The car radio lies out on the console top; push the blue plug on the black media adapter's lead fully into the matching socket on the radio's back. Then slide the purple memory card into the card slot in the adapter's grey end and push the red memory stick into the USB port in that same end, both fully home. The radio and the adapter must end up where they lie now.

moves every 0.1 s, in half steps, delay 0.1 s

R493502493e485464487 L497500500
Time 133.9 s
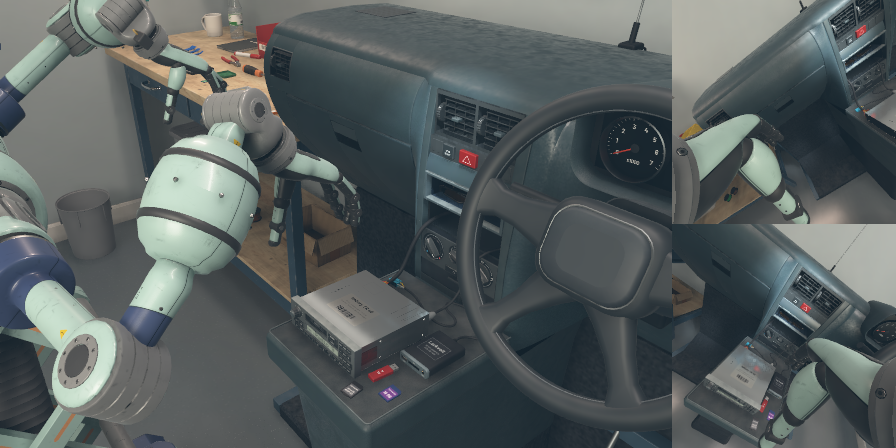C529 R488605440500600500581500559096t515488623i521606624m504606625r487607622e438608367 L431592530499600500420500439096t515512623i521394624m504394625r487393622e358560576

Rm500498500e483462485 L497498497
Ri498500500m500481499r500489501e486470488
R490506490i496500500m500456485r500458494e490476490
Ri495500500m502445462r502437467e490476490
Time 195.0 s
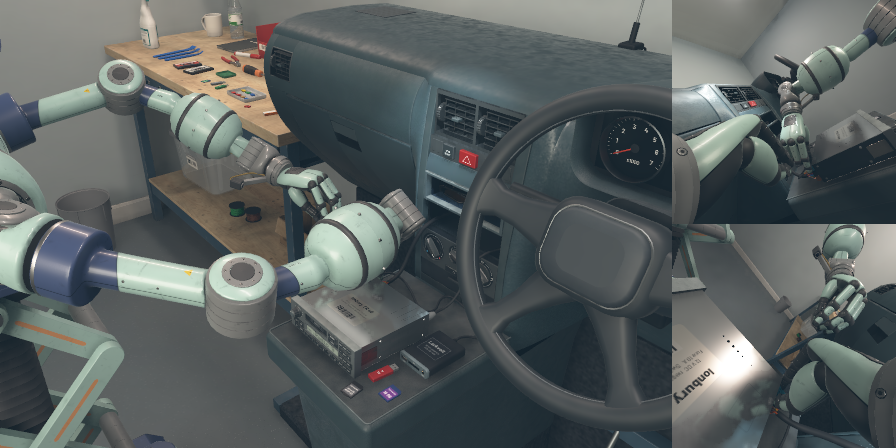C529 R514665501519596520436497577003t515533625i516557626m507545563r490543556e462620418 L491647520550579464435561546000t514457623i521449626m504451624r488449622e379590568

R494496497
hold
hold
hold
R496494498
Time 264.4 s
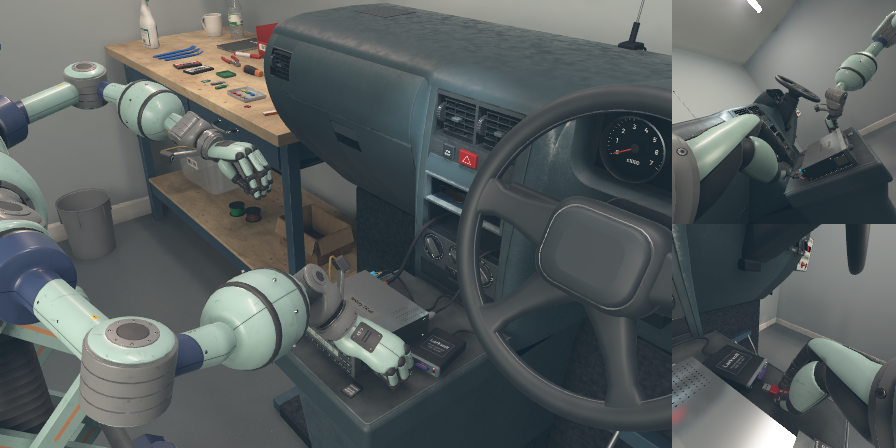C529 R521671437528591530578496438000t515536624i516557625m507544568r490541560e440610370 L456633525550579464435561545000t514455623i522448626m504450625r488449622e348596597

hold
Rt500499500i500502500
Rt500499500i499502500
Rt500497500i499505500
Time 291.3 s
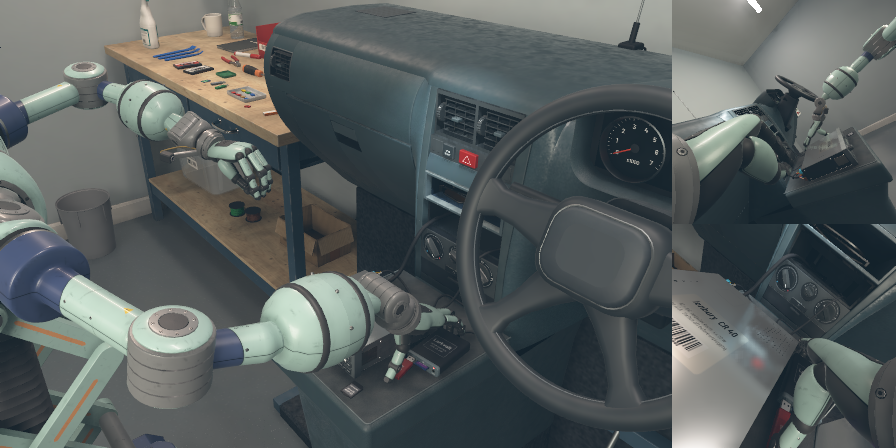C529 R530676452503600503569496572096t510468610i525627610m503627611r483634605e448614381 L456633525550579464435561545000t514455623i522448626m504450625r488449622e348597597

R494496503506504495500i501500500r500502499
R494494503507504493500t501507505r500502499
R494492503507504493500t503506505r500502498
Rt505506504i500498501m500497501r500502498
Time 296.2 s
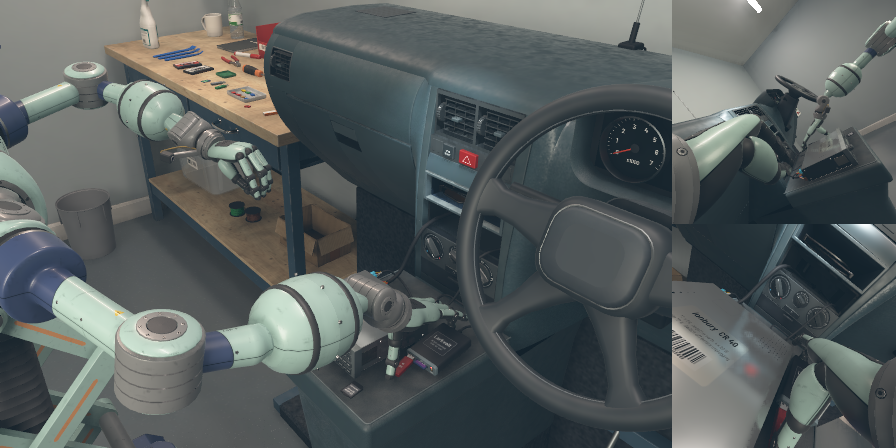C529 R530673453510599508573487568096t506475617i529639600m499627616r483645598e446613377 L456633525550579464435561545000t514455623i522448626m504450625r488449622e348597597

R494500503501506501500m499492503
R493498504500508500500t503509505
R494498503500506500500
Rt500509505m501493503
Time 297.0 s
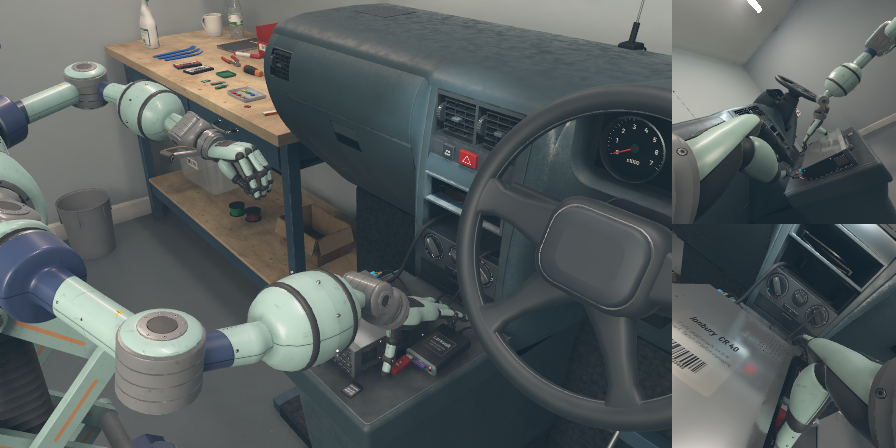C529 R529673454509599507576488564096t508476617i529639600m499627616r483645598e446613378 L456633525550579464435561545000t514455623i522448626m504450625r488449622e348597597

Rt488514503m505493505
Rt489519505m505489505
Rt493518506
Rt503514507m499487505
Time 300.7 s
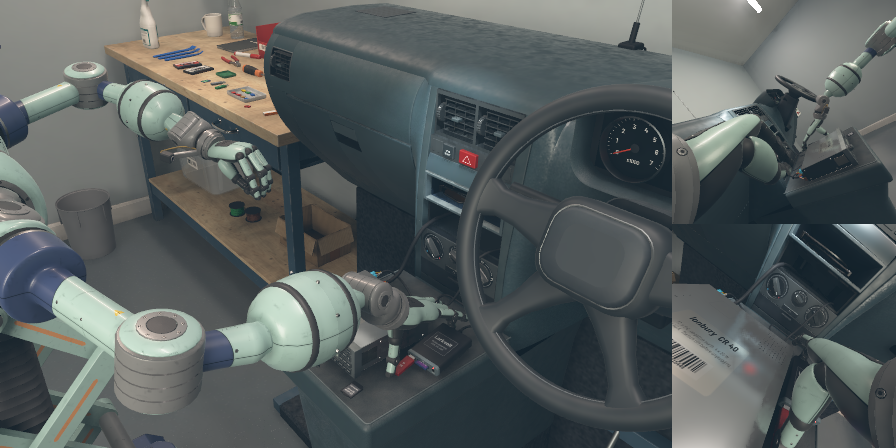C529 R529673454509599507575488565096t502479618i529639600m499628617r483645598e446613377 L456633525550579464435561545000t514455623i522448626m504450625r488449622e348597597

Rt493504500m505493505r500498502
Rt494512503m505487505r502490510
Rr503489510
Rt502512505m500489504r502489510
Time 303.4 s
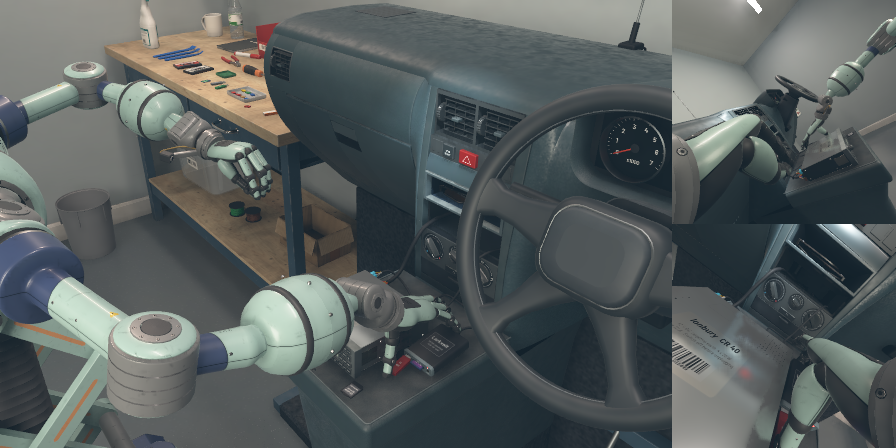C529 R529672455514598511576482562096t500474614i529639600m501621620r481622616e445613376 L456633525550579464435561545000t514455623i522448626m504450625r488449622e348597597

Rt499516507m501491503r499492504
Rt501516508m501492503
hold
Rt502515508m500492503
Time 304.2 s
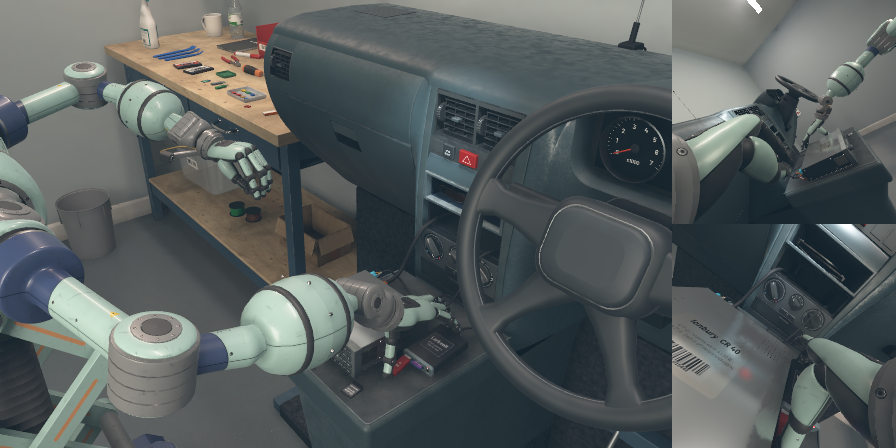C529 R529672455514598511576482562096t501474614i529639600m501621621r480622617e445613376 L456633525550579464435561545000t514455623i522448626m504450625r488449622e348597597

R496508498504500496500
R496506498
R496506498504498496500t502513507m500491503
R496506498
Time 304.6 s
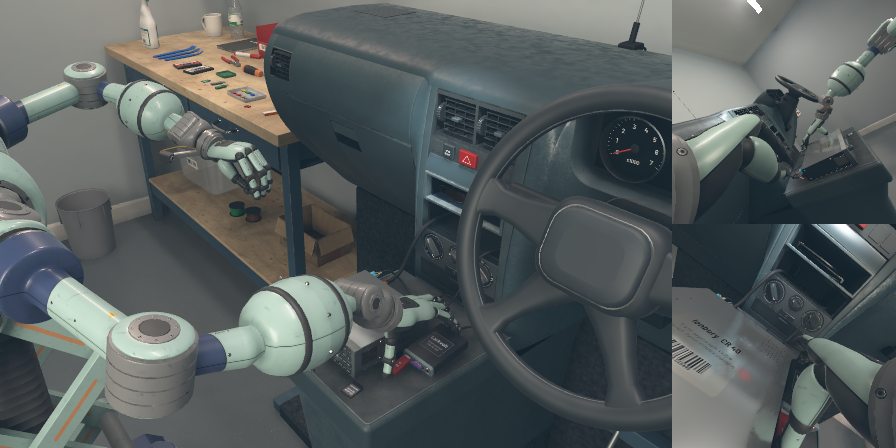C529 R529672455515598512576481563096t501474614i529639600m501621621r480621617e445612375 L456633525550579464435561545000t514455623i522448626m504450625r488449622e348597597

R497508500503500500500
R499512501500498503500r501491504
R499512501498498504500m501491502r501492504
R497510500m501492502
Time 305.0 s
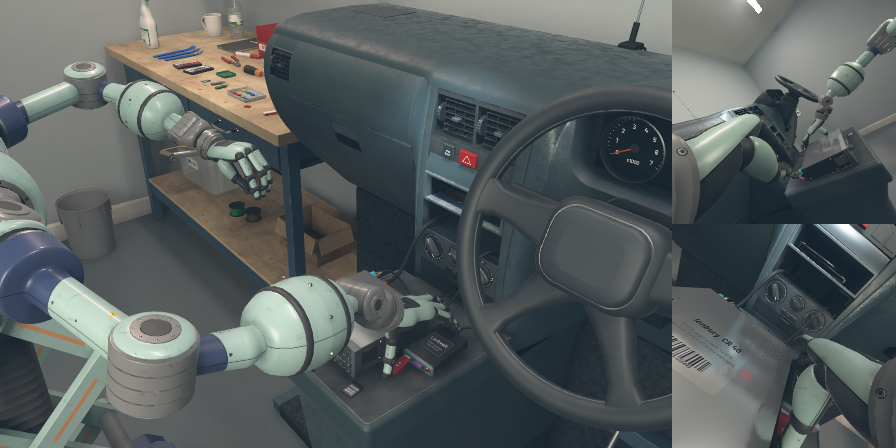C529 R529673455513599511575483564096t502473614i529639600m500621621r480621617e445613376 L456633525550579464435561545000t514455623i522448626m504450625r488449622e348597597

R494508500503500497500t501514507r501493503
R493504498506500495500m500493502r501492504
R494504497506500495500t502514507r500491504
R496506498506498495500
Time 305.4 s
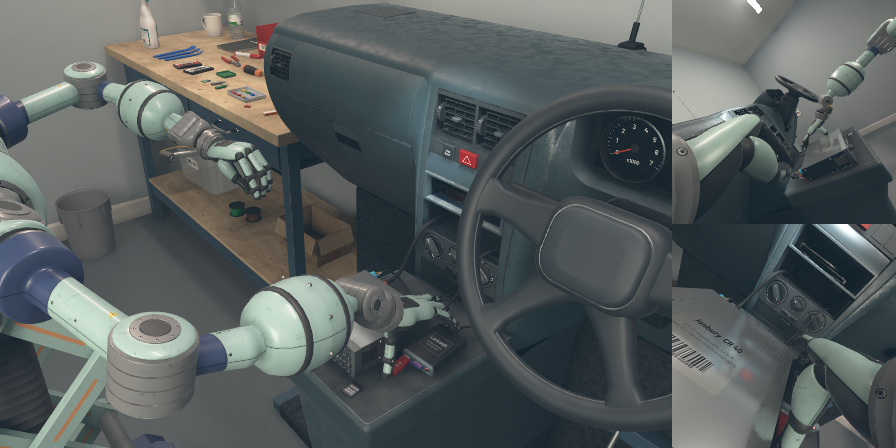C529 R529672455515598512574481564096t501474615i529639600m500621620r480621617e445612376 L456633525550579464435561545000t514455623i522448626m504450625r488449622e348597597

hold
R497508500501500501500r501491504
R497510500
R497510500501500501500
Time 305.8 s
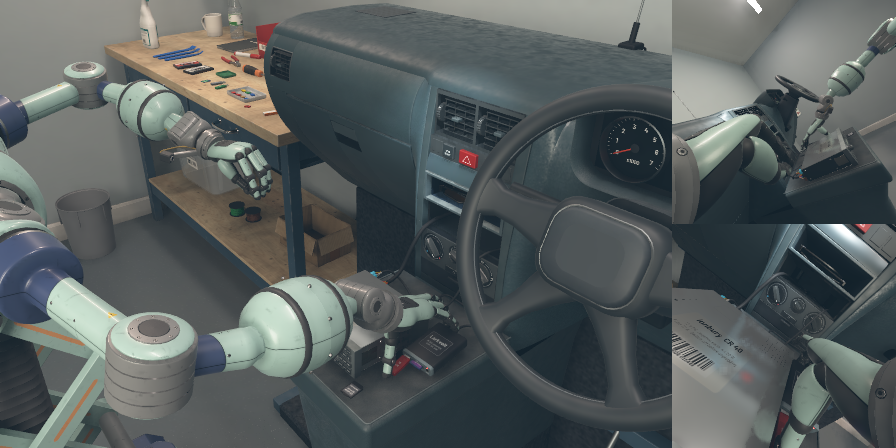C529 R529672455515598512574481565096t502473614i529639600m499621620r480621617e445612375 L456633525550579464435561545000t514455623i522448626m504450625r488449622e348597597

hold
Rr502491504
hold
Rm500493502
Rr501492504
hold
Rt493506501m504491504r500489505
Rt494511504m504486504
Rm504487504
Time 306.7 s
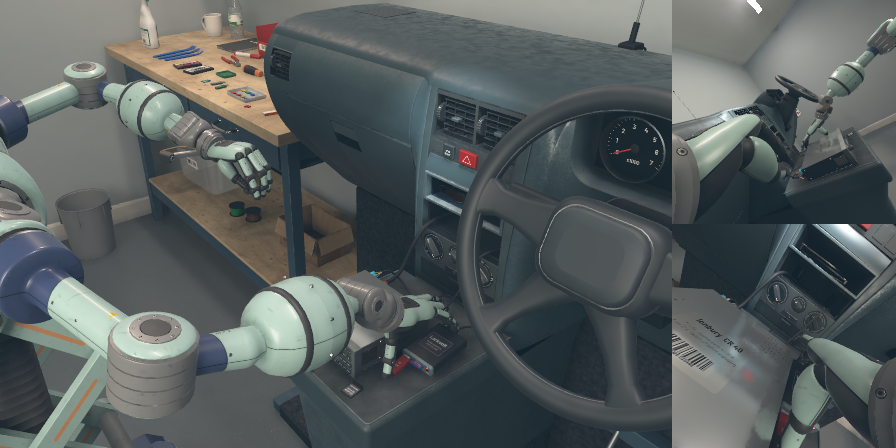C529 R529672455514598512574481565096t500472613i529639600m501620621r480620617e445613376 L456633525550579464435561545000t514455623i522448626m504450625r488449622e348597597

Rt499512506m502489503r500491504
Rt500512506
Rt501511506m501490503r499491504
Rm500490503
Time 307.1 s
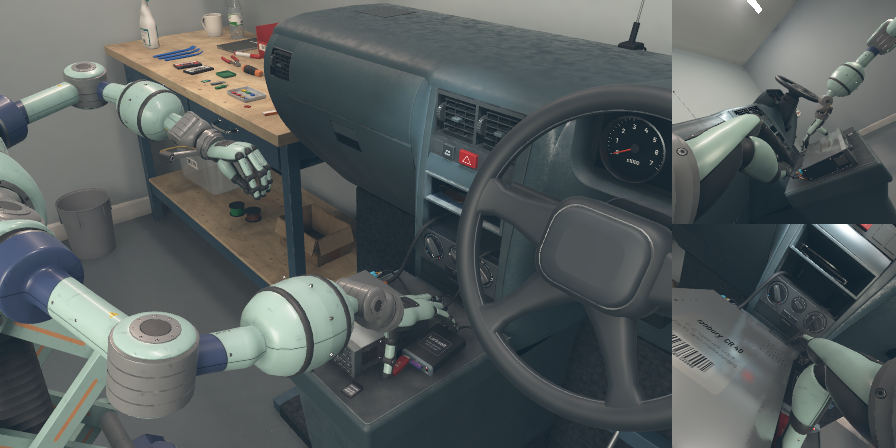C529 R529672455514598512574481565096t500473614i529639600m502619621r481620617e445613376 L456633525550579464435561545000t514455623i522448626m504450625r488449622e348597597

Rt501511506
hold
hold
Rt496511505m503486504r497505497
Rr496511493
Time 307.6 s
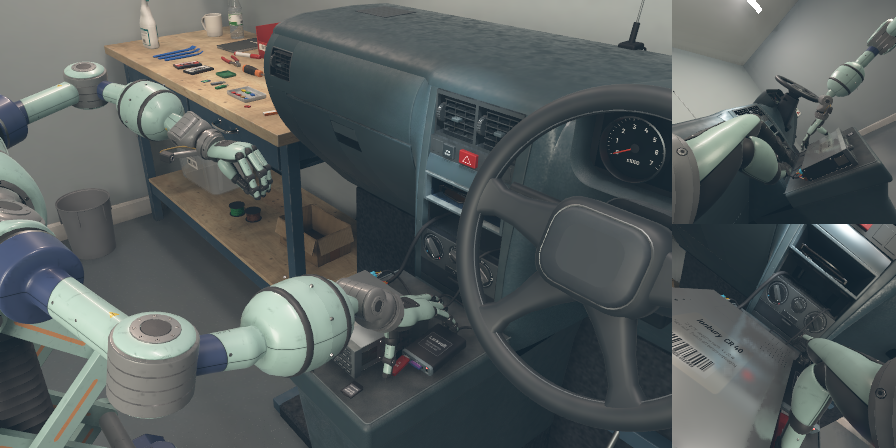C529 R529672455514598512574482565096t500473614i529639600m501619621r480620617e445613376 L456633525550579464435561545000t514455623i522448626m504450625r488449622e348597597

Rr496512492
Rt498511505m500486504r499509494
Rt499510505r502500500
Rt500510505r502496503
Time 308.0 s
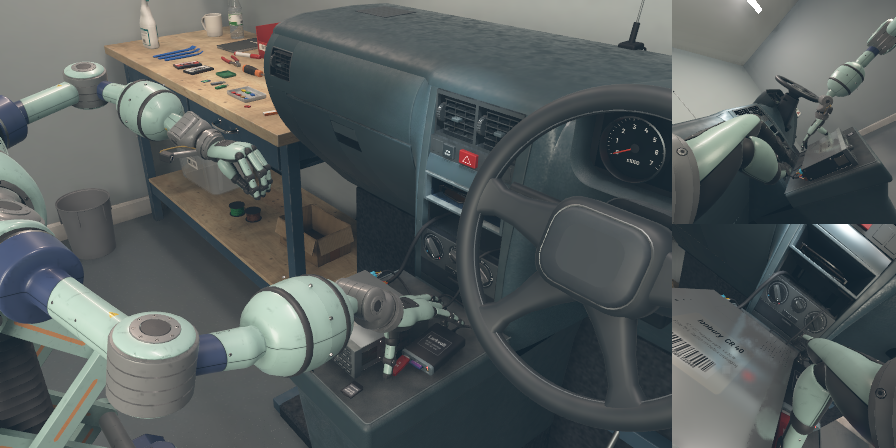C529 R528673455514598512574482565096t499474614i529639600m503620621r477632610e445613376 L456633525550579464435561545000t514455623i522448626m504450625r488449622e348597597

Rm499485504
Rt501509505r501498502
Rm499485504
Rm499485504
hold
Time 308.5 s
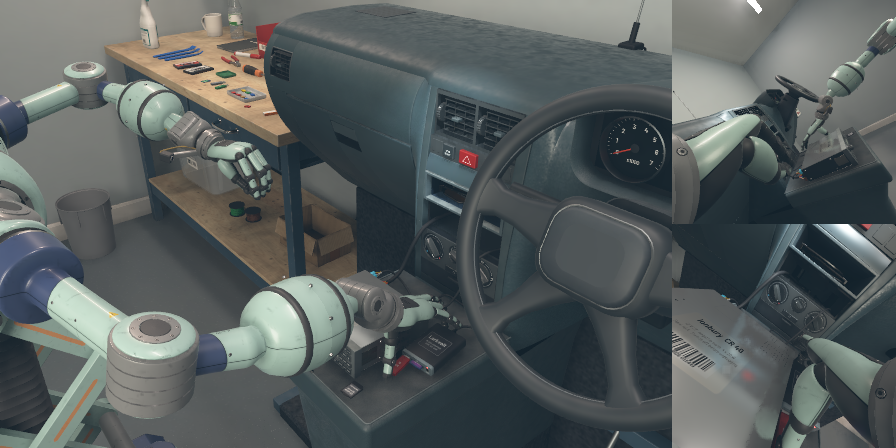C529 R528672455514598512574482565096t500474614i529639600m502620621r479628613e445613376 L456633525550579464435561545000t514455623i522448626m504450625r488449622e348597597

Rt501509505
R497506500
R497504500500500500500
R497502500500500503500
R497500500500502503500
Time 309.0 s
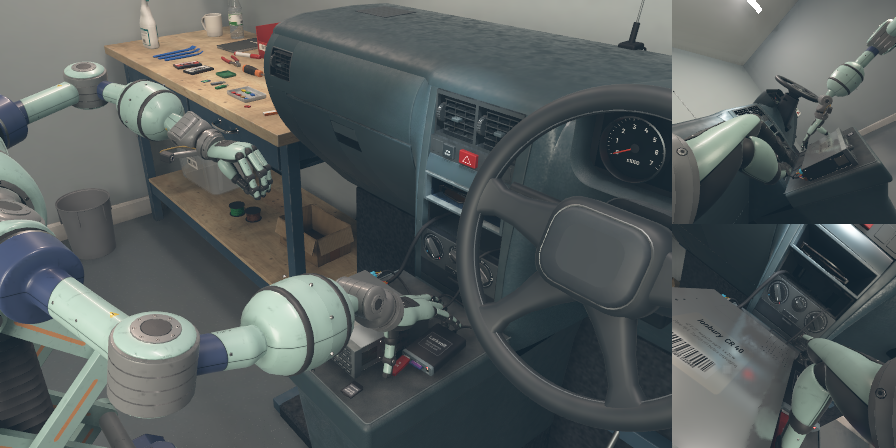C529 R528673455513599511574483565096t500474614i529639600m502620621r479628613e445613376 L456633525550579464435561545000t514455623i522448626m504450625r488449622e348597597

Rm499485504
R497500503500504500500
R496500504500506500500t499509504
R496500504501506499500
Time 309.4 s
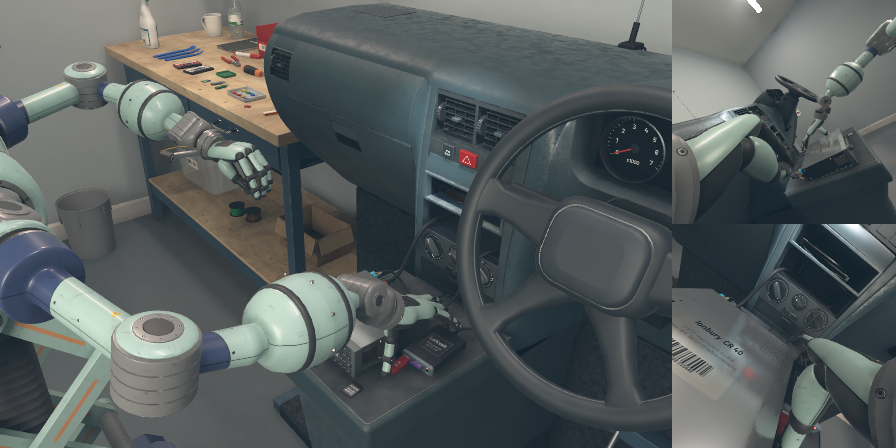C529 R528672456512599510576485563096t501474615i529639600m500620622r479628613e445613377 L456633525550579464435561545000t514455623i522448626m504450625r488449622e348597597

R494500503501506499500m501485504
Rt501510505m501486503
R497498500500504500500t502509505
R497498500t502509505m500487503
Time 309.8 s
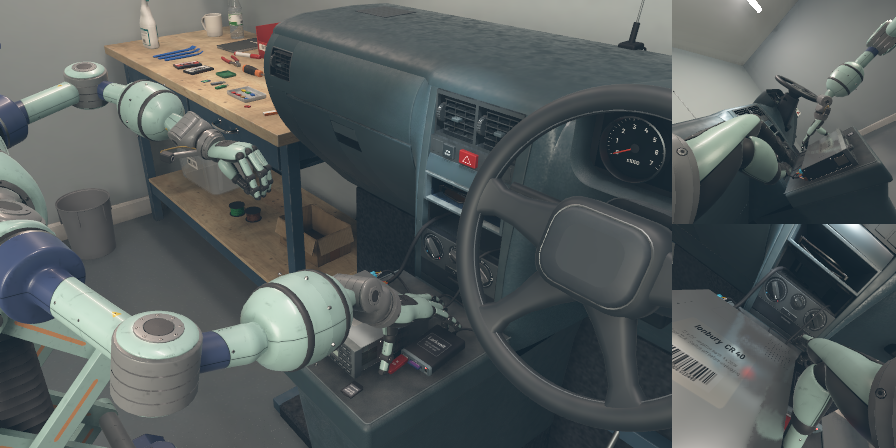C529 R528673456512599509578485560096t501473614i529639600m501618622r479628613e445613377 L456633525550579464435561545000t514455623i522448626m504450625r488449622e348597597

hold
hold
R497500500504500496500m501488503
R497502500507500493500
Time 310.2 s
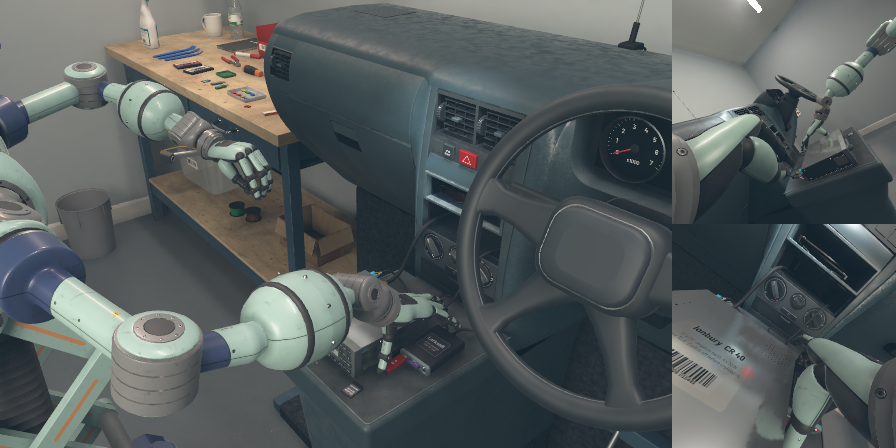C529 R528672456513599510578484560096t502473614i529639600m500618622r479628613e445613377 L456633525550579464435561545000t514455623i522448626m504450625r488449622e348597597

R497502497507500493500
R497504497506500492500t501510505
hold
R499506499503500497500m500489503
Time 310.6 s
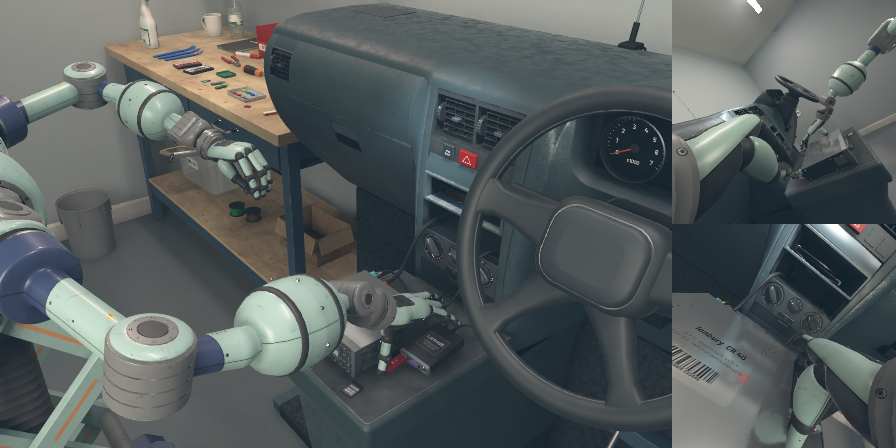C529 R528672456518598513577478559096t501472613i529639600m501618622r479628613e444612375 L456633525550579464435561545000t514455623i522448626m504450625r488449622e348597597

Rt502510506
Rt503510506
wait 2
Rt498510505m503486503
hold
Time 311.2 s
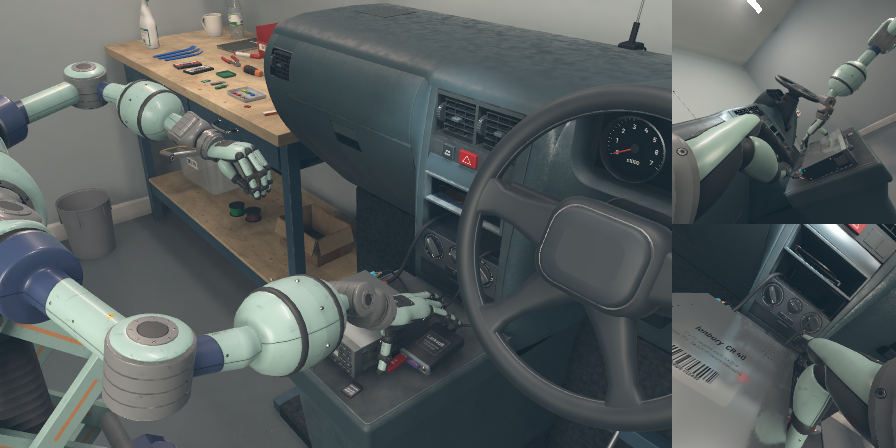C529 R528672456518598513577478559096t501472613i529639600m502618622r479628613e444612375 L456633525550579464435561545000t514455623i522448626m504450625r488449622e348597597

hold
Rt500509505m500487503
Rt501509505m499487503
hold
Rt502509505
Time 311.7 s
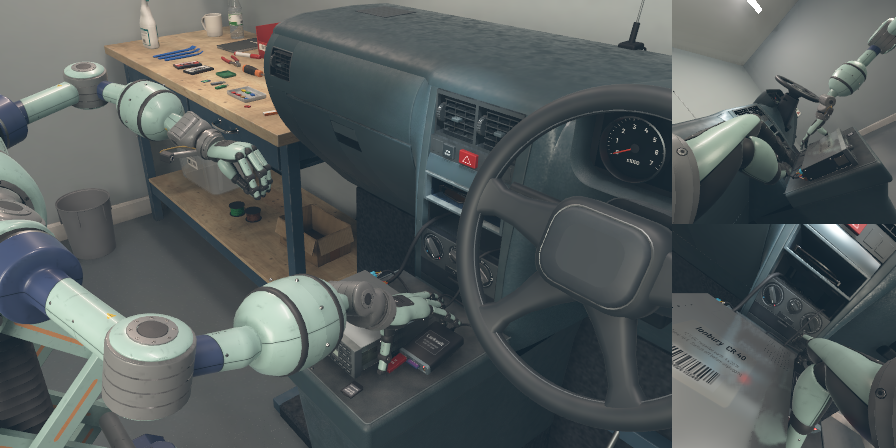C529 R528672456518598513578478559096t501472613i529639600m503617622r479628613e444612375 L456633525550579464435561545000t514455623i522448626m504450625r488449622e348597597

Rm499487503
hold
hold
hold
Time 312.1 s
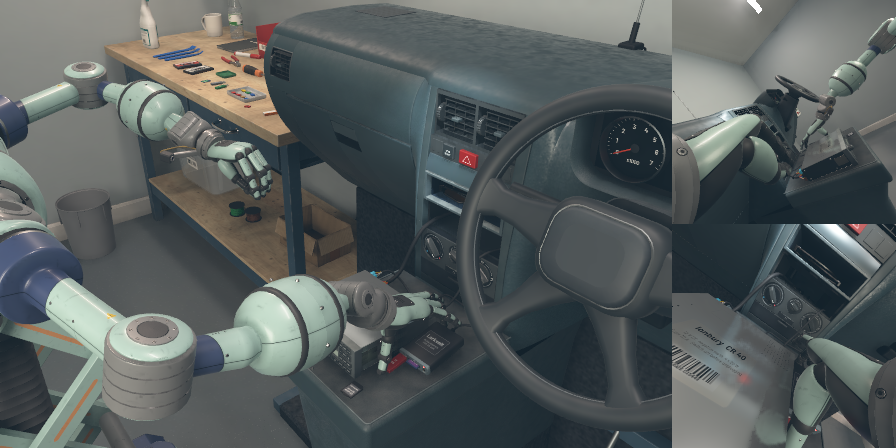C529 R528672456518597513577478559096t501472613i529639600m502617622r479628613e444613375 L456633525550579464435561545000t514455623i522448626m504450625r488449622e348597597

Rt498510505m502496502r504502498
Rm502486503r508492505
Rt499509505r507488507
Rm500485503r502487507
Rt501509505r498486506
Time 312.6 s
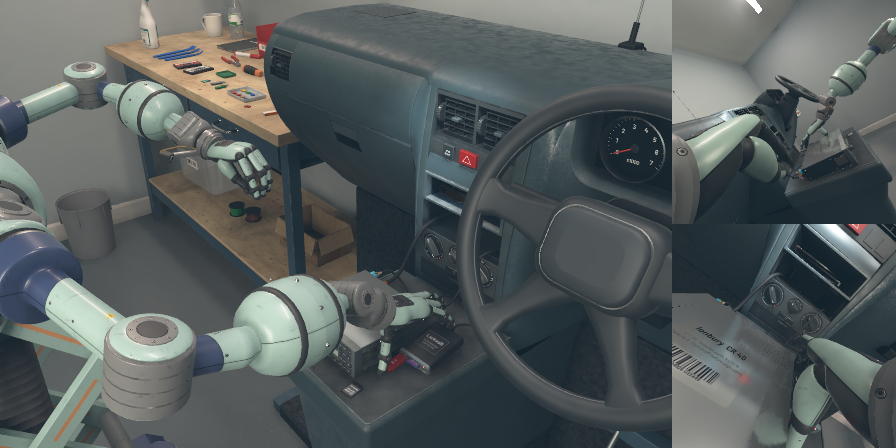C529 R528672456518598513578478559096t500472614i529639600m504617622r486620618e444612375 L456633525550579464435561545000t514455623i522448626m504450625r488449622e348597597

Rr496486506
Rm500487503r495486505
Rm501488503r496486505
Rm501489502r497486505
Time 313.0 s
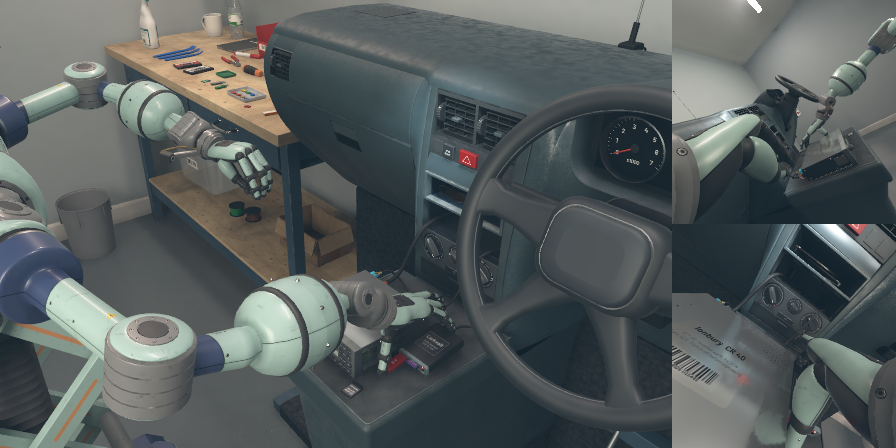C529 R528672457518597513577478559096t501471613i529639600m502615623r482616620e444613375 L456633525550579464435561545000t514455623i522448626m504450625r488449622e348597597

Rm502490502
Rr499487505
Rt499511505
Rt499510505
R497506497501500501500t499506503m501495501r500492503
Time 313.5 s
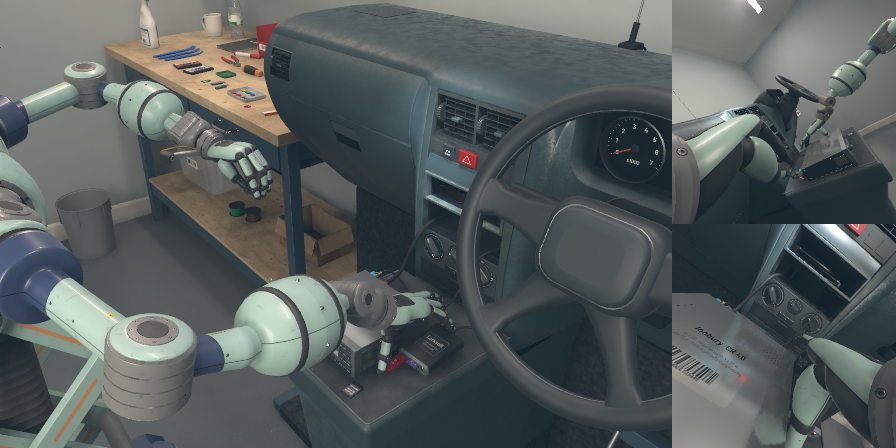C529 R528672457518597514577477559096t502471613i529639600m501615623r481615620e444613375 L456633525550579464435561545000t514455623i522448626m504450625r488449622e348597597

R499506496500500503500
R500506494497500506500
R502504493496498507500t498506503r500492503
R503502492494498508500t497506503
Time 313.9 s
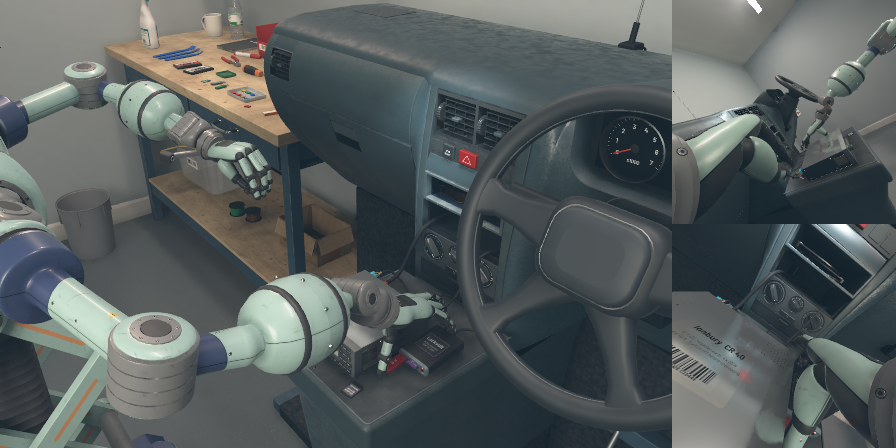C529 R528672456514598511577483561096t503471613i529639600m501616623r481616620e445613376 L456633525550579464435561545000t514455623i522448626m504450625r488449622e348597597

R503502492493498510500t497504502m501497501r501495502
R503502492494498508500
R502502493494498505500t497504502
R500502494494498505500
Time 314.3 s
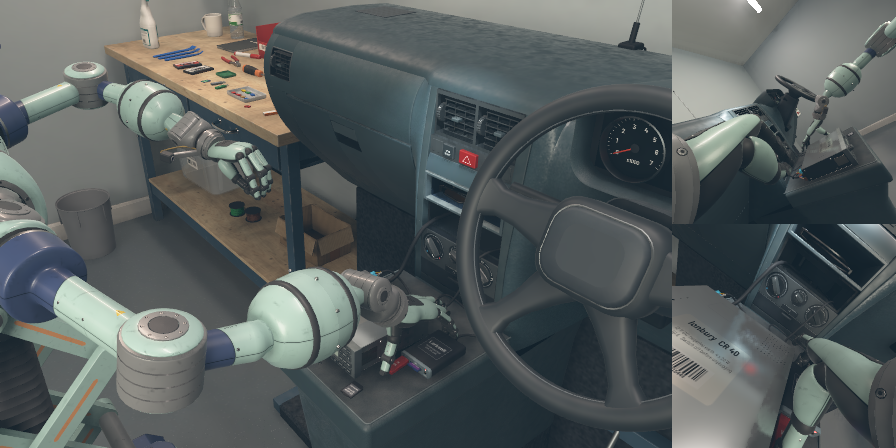C529 R529673454507600506577491563096t502471613i529639600m502616623r482617620e447613378 L456633525550579464435561545000t514455623i522448626m504450625r488449622e348597597

R499502496
R500504497500500503500t497502501m500497501r501496502
hold
hold
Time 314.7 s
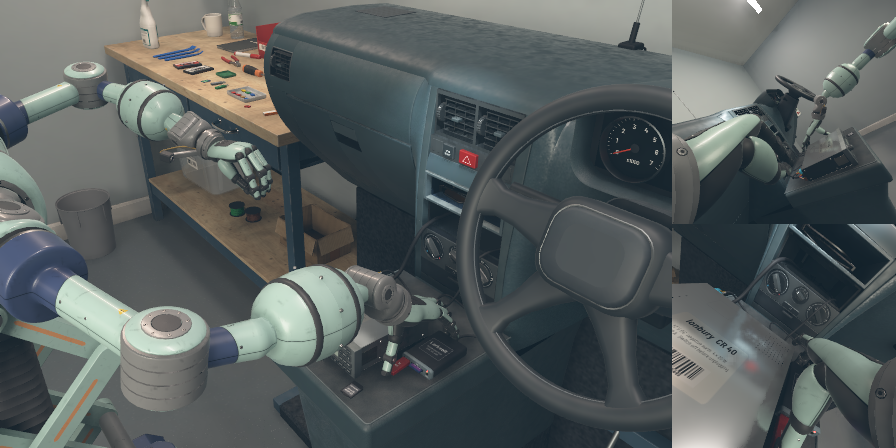C529 R529673454505600505577493563096t502473614i529639600m502617622r482618619e447613379 L456633525550579464435561545000t514455623i522448626m504450625r488449622e348597597

Rt497501500
hold
Rm500497501r501496502
Rt498500500r501497501
R497502497t499500500m500499500r500499501
Rt500499500m500500499r499500500
R497500500m500499500r500499500
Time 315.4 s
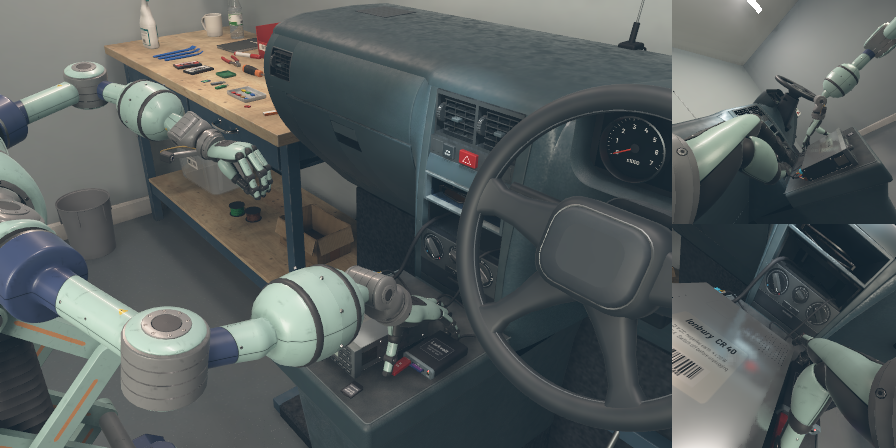C529 R529673454505600504577493563096t502474615i529639600m502619622r483620618e447613379 L456633525550579464435561545000t514455623i522448626m504450625r488449622e348597597

Rt500497498m500499500r500499500
R499498501500500500500t499494497m500499500r500499500
R499494499t500494496m500501499r500501499
R497480497t503491494i497497503m501505494r502501498
